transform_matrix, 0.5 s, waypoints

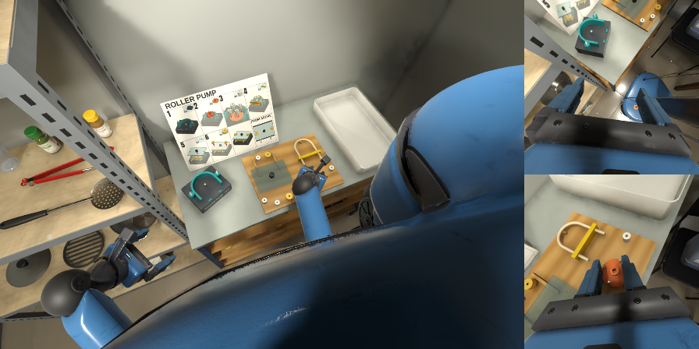R 380 -433 83, 36 -61 -70, -86 -50 0, 36. L 335 155 255, 32 -48 -82, -92 -36 -15, 94. Camera 86 -31 912, 41 -22 -88, -48 -88 0
right matrix: 0.351 -0.865 0.360 0.380 -0.608 -0.503 -0.615 -0.433 0.712 -0.003 -0.702 0.083; gripper: 0.036
left matrix: 0.219 -0.922 0.320 0.335 -0.804 -0.356 -0.477 0.155 0.553 -0.152 -0.819 0.255; gripper: 0.094

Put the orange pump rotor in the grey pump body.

right matrix: 0.350 -0.865 0.360 0.382 -0.610 -0.502 -0.613 -0.439 0.711 -0.005 -0.703 0.043; gripper: 0.031
left matrix: 0.219 -0.922 0.319 0.336 -0.804 -0.356 -0.476 0.155 0.553 -0.152 -0.819 0.255
